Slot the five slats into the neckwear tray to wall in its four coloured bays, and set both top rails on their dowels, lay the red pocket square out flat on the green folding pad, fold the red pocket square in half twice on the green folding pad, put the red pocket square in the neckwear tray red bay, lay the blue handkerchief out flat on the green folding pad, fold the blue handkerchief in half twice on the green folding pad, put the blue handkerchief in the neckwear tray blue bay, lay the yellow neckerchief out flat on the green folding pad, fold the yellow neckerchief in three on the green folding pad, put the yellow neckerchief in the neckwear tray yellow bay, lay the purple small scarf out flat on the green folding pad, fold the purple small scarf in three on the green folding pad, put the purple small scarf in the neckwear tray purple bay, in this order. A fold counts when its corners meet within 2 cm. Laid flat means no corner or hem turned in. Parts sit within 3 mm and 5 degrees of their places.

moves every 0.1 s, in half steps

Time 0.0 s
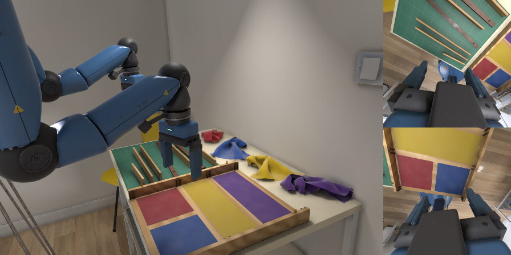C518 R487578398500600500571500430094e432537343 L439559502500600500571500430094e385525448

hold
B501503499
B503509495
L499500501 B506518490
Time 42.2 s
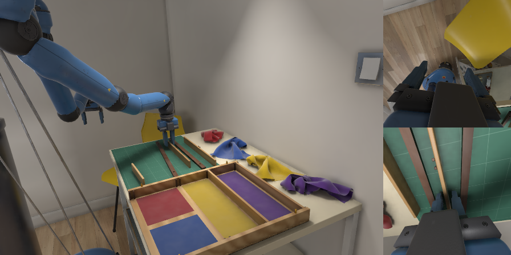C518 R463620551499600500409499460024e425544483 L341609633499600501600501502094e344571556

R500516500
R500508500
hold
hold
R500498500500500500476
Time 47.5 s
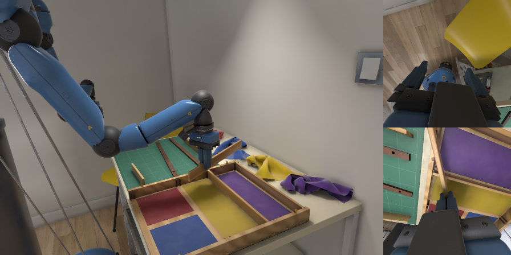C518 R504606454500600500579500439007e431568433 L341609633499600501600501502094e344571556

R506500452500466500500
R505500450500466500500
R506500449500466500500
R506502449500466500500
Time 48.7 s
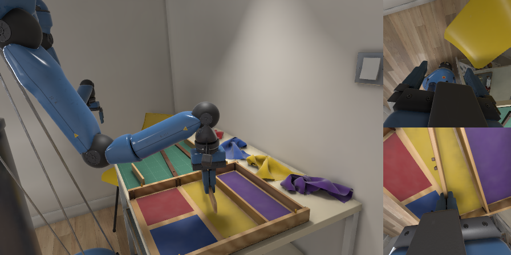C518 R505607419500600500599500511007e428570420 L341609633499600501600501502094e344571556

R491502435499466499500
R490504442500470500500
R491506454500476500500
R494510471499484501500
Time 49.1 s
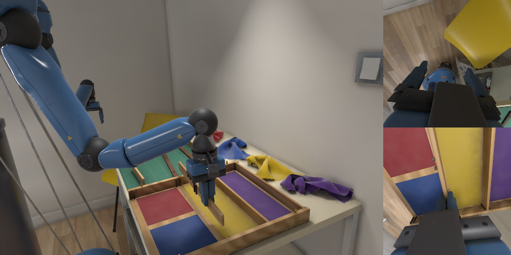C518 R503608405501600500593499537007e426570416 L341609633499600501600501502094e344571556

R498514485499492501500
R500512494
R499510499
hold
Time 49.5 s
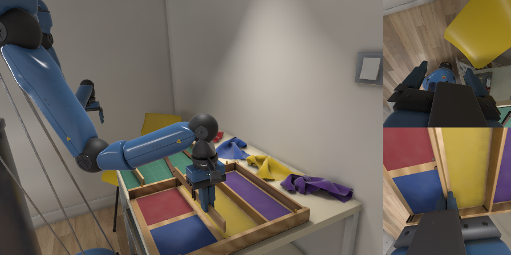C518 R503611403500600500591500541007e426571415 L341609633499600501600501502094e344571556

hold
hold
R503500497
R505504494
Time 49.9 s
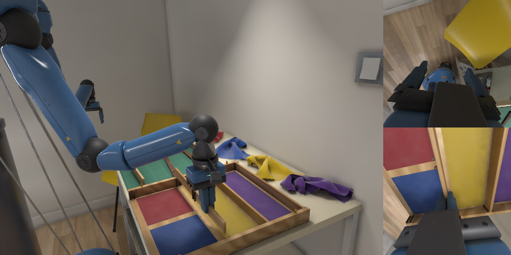C518 R503611402500600500591500540007e426571415 L340609633499600501600501502094e344571556

R505504494
R504504493
hold
hold
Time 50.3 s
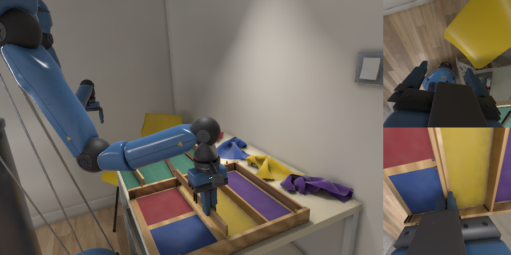C518 R504612401500600500591500540007e427570415 L341609633499600501600501502094e344571556

hold
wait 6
R501500501
hold
R501500501
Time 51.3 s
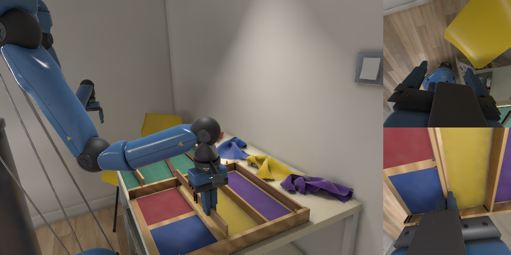C518 R504612401500600500591500540007e427570415 L341609633499600501600501502094e344571556

R501504501
R500506500
R499508499
R500510500
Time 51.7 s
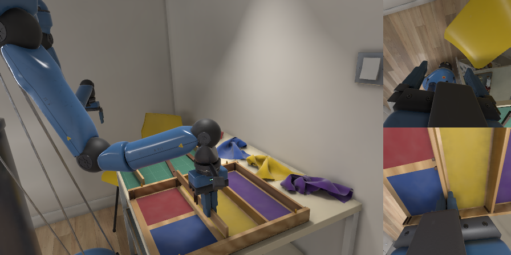C518 R504614401500600500592500540007e427570415 L341609633499600501600501502094e344571556

R500512500
R500510500
R500510500
R500510500
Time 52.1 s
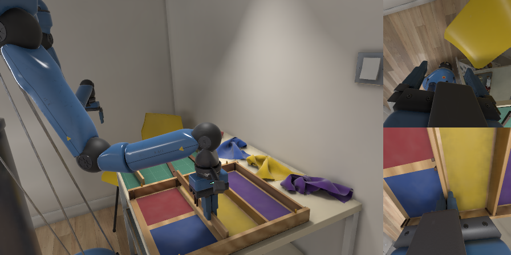C518 R504616401500600500591500540007e427570415 L341609633499600501600501502094e344571556

R499510501
R499510501
R499512501
R499512501
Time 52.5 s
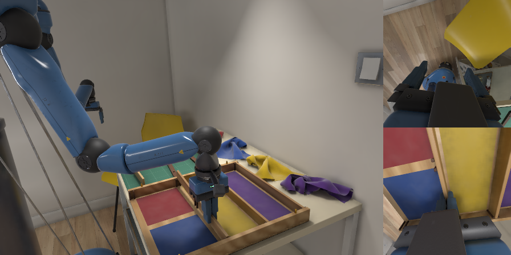C518 R504619401500600500592500540007e426570415 L341609633499600501600501502094e344571556

R500510500
R500510500
R500498500
hold
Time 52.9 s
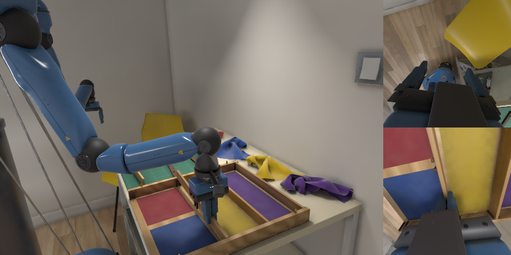C518 R504619401500600500591500540007e426570415 L340609633499600501600501502094e344571556

hold
hold
hold
hold
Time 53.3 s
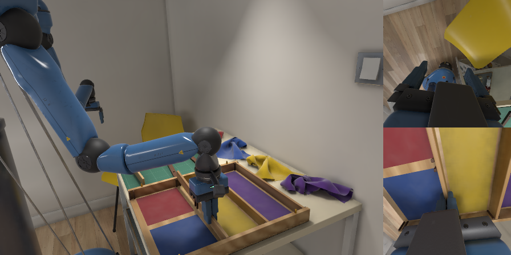C518 R504619401500600500591500540007e426571415 L340609633499600501600501502094e344571556

hold
hold
R499500501
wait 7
R497498500499498499500
R497500500
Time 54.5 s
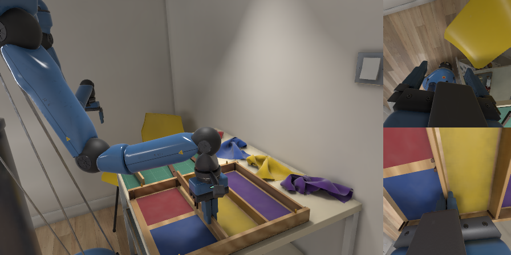C518 R504619401500600500591500540007e426571415 L341609633499600501600501502094e344571556

R499502501499500499500
R499502501496500499500
R499502501494500497500
R500502500
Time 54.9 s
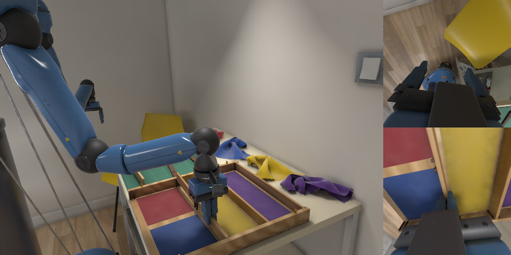C518 R504619401502600497591500541007e425571416 L341608633499600501600501502094e344571556

R500502500496500499500
R500502500494500497500
R499502501
R497504500497500497500
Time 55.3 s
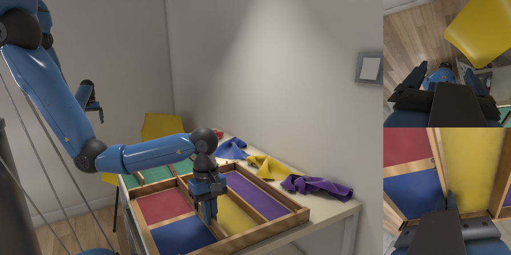C518 R504620401503600494591500541007e424571416 L340609633499600501600501502094e344571556

R497504500496500499500
hold
R500500500
R500502500499500499500
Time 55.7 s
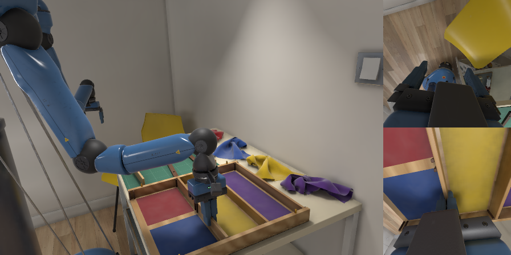C518 R504621401503600493591500541007e423572417 L341609633499600501600501502094e344571556

hold
hold
hold
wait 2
R499498499500500500517
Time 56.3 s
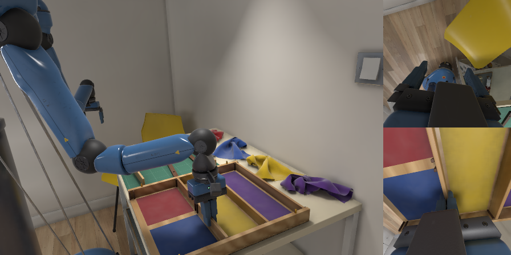C518 R504621401504600492591499541007e423572417 L341609633499600501600501502094e344571556

hold
hold
hold
hold
hold
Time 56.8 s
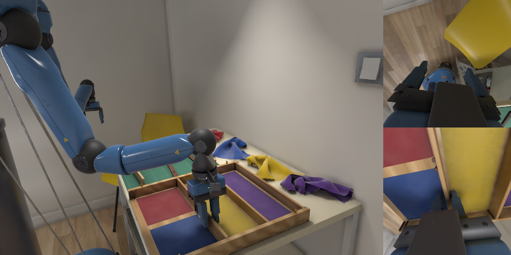C518 R504621401504600492591500541024e423572417 L340609633499600501600501502094e344571556

R501490501
R499480501
R499468501
R499460501
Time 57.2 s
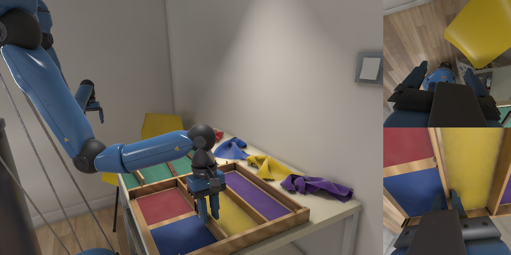C518 R504618401504600492591500541024e423572417 L341609633499600501600501502094e344571556

R502456507
R501460517
R502470537501500501500
R504480558503500503500
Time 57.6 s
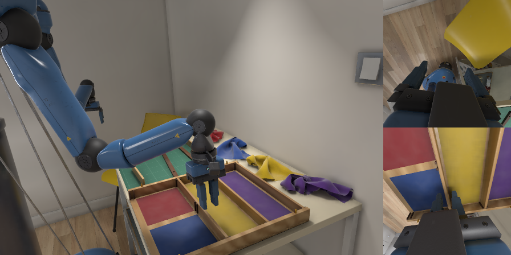C518 R504609404504600492591499540024e425571418 L340609633499600501600501502094e344571556

R505490572503500503500
R507494582504500501500
R507498585504500501500
R506498586506500503500
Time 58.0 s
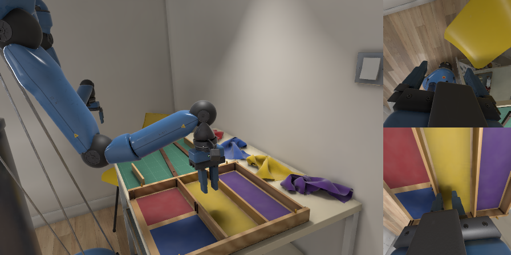C518 R506607423503600494591500541024e427570423 L341609633499600501600501502094e344571556

R506498586
R507496585504500501500
R507496585504500501500
R507498585506500503500
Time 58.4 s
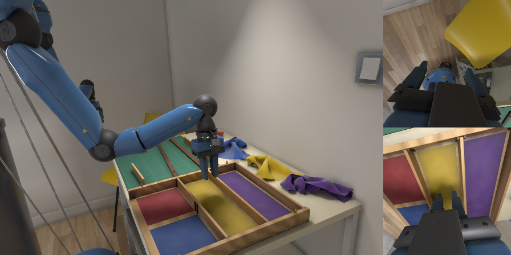C518 R507606442501600497591500540024e430568429 L341609633499600501600501502094e344571556

R506498586
R504498585
R501500585503500500500
R498502585
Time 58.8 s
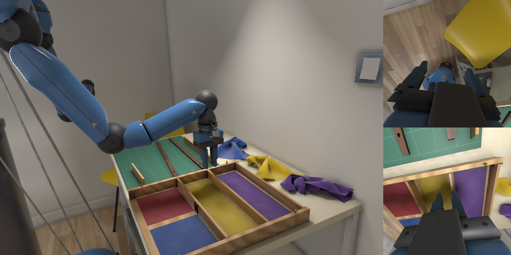C518 R508606458500600499591500540024e434565436 L341609633499600501600501502094e344571556

R498504585501500501500
R497506584
R497506584
R497504584
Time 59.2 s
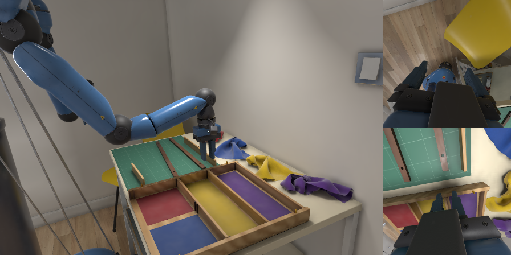C518 R508608480500600500591501540024e437561445 L341609633499600501600501502094e344571556

R497504584
R498504585
R498504585
R498504582501498499500
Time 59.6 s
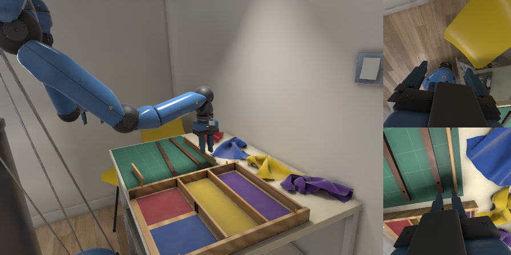C518 R507609498499600500591501540024e441555455 L340609633499600501600501502094e344571556

R496502572
R496502561
R496500545
R499500531
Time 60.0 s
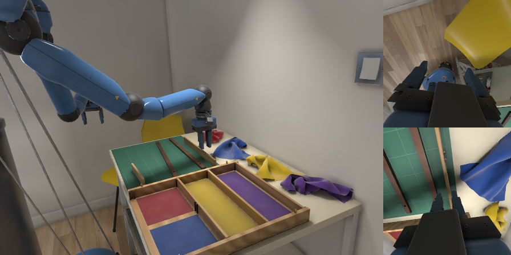C518 R507610511500600500591500541024e444548463 L341609633499600501600501502094e344571556

R499500516
hold
hold
hold
hold
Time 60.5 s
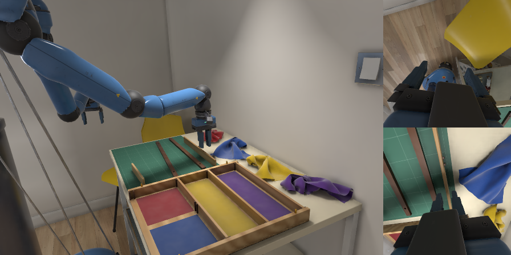C518 R506610514500600500591500541024e444546464 L340609633499600501600501502094e344571556

hold
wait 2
R500506500
R500516500
R499528499
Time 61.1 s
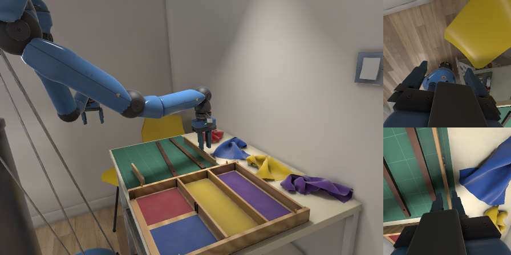C518 R506612514500600500591500541024e444546465 L340609633499600501600501502094e344571556

R499536499
R499538499
R500536500
R499526501500502500500
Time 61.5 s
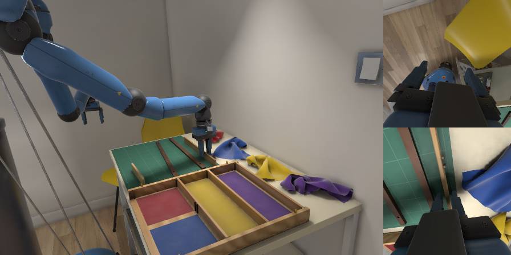C518 R506620514500600500591500541024e445545465 L341609633499600501600501502094e344571556

R499516501
R499508499
hold
hold
hold
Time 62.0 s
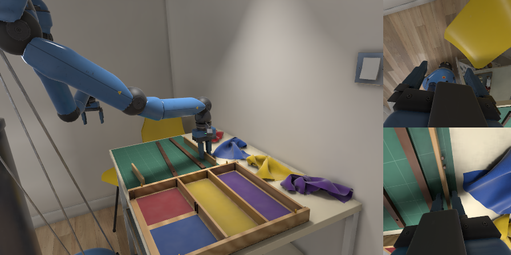C518 R506622514500600500591500540024e445544466 L340609633499600501600501502094e344571556

R500500500500500500476
hold
hold
hold
hold
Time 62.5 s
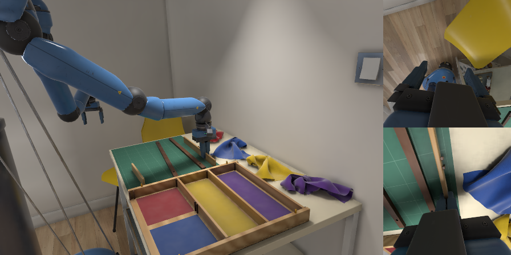C518 R506622514500600500591500540007e446544466 L341609633499600501600501502094e344571556

hold
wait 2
R500494500 L500494500
R500482500e499484499 L500482500e500482500
R500466500e500466500 L500466500e500466500
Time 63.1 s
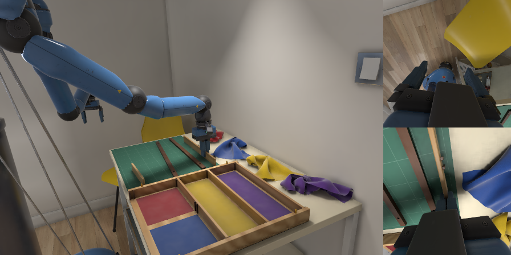C518 R506619514500600500591500540007e445543466 L341606633499600501600501502094e344569556

R500458500e500460500 L499460499e500458500
R499466499e500464500 L499466499e500464497
R499480499 L499480499
hold
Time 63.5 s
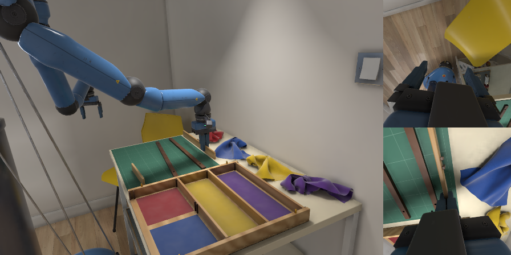C518 R506613514500600500591500540007e445536466 L340600633499600501600501502094e344562556

hold
R501498501
hold
hold
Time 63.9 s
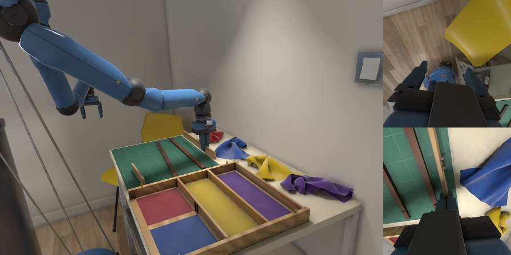C518 R506613514500600500591500540007e445536466 L340600633499600501600501502094e344563556

R497492497
R497484494 L500500500
R495478485
R493470475
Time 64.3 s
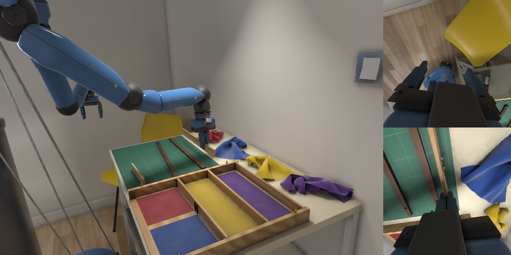C518 R506610513500600500591500540007e444539464 L340600633499600501600501502094e344562556

R488474457
R486482438
R484492423
R485496416
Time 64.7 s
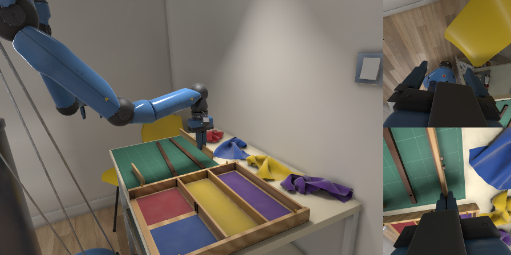C518 R502606498500600500591500540007e437550454 L340600633499600501600501502094e344562556

R485498413
R483498412
R482500413500500500500
R483500414
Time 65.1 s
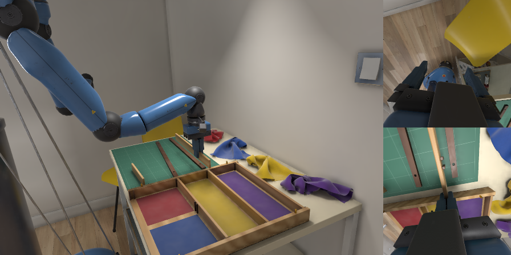C518 R498606478500600501591499541007e429558443 L340600633499600501600501502094e344562556

R485500413
R485500413
R485498413
R485498413
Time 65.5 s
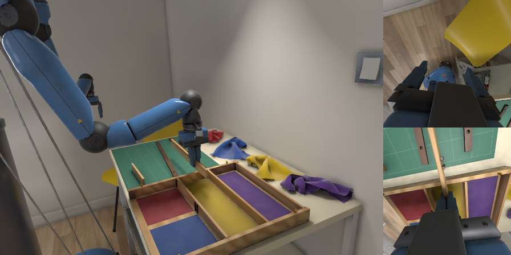C518 R495605459500600501591499541007e422563433 L340600633499600501600501502094e344562556

R483498414
R480500412
R476500413
R473500416
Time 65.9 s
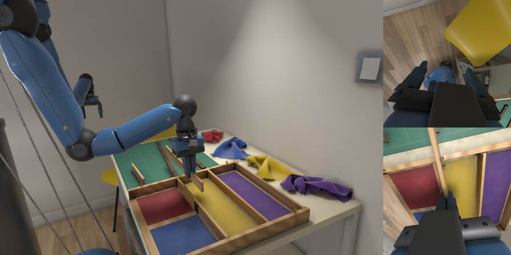C518 R490605440500600501591499541007e415566426 L340600633499600501600501502094e344562556

R469502418
R465502420
R465500420
R465500420
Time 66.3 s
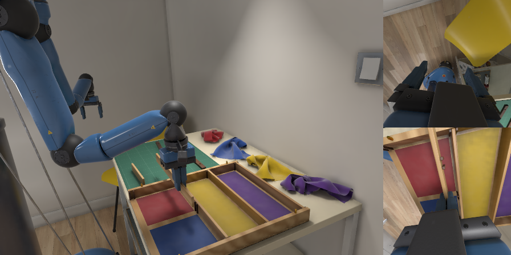C518 R483606424500600501591499541007e406569422 L340600633499600501600501502094e344562556

R464502418
R464502418
R465502420
R465502420499498501500
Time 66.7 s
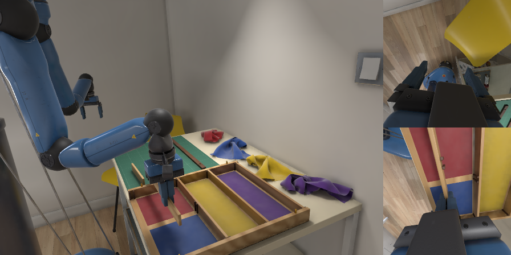C518 R475606406500600501591499541007e399569420 L340600633499600501600501502094e344562556

R465502420
R465502420
R470504429
R478508444
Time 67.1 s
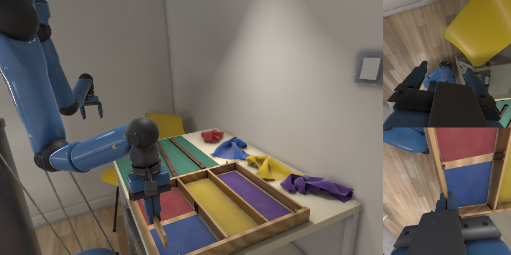C518 R467607388500600501591500541007e397570419 L340600633499600501600501502094e344562556

R487514464
R495516485
R498514496
R500510500
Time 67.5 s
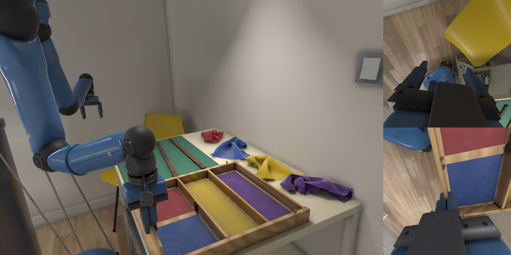C518 R466611384500600500591500541007e396570418 L340600633499600501600501502094e344562556

R500506500
hold
hold
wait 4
R500502500
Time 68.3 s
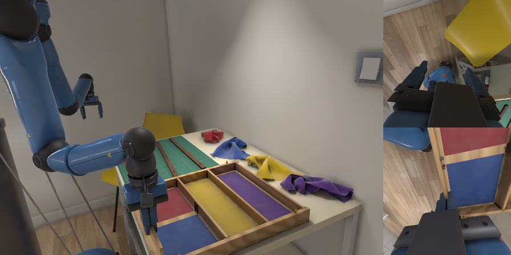C518 R466611384500600500591500541007e396570419 L340600633499600501600501502094e344562556

R499504501501502499500
R499506501
R499506501
hold
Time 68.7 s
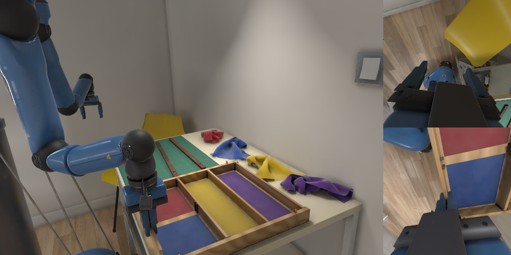C518 R466613385501600501591499540007e395570419 L340600633499600501600501502094e344562556

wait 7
R501500499
R500502497
R499502499
R500504500
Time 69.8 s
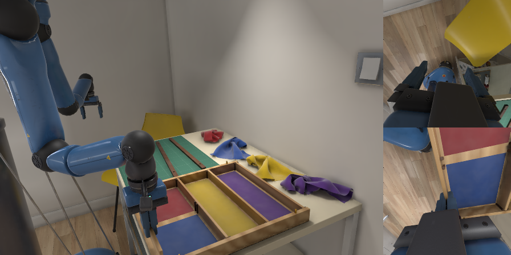C518 R466613384501600501591499541007e395570419 L340600633499600501600501502094e344562556

R500508500
R500508500
R499508501
R500510500
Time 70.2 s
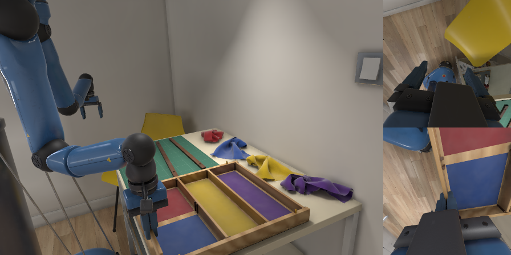C518 R466615384501600501591499541007e395570419 L340600633499600501600501502094e344562556

R500510500
R500508500
R500508500
R500510500
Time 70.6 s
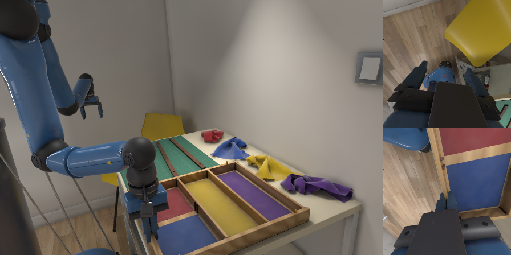C518 R466617384501600501591499541007e395570419 L340600633499600501600501502094e344562556

R500510500
R500510500
R500508500
R500508500
